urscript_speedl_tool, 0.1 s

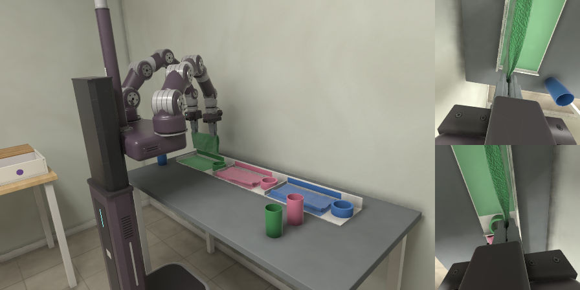R -52 414 1624, 0 100 0, 75 0 66, 7. L -165 421 1758, 0 100 -1, -76 0 -65, 6. Base. Camera 593, -2 28 96, 100 7 0

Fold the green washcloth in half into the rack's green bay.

speedl(in_tool([-0.003, 0.008, 0.031, 0.00, 0.00, 0.00]), a=5) # right
rq_move(239) # right
speedl(in_tool([0.003, -0.008, 0.032, 0.00, 0.00, 0.00]), a=5) # left
rq_move(241) # left
set_base([0.000, 0.000, 0.00])
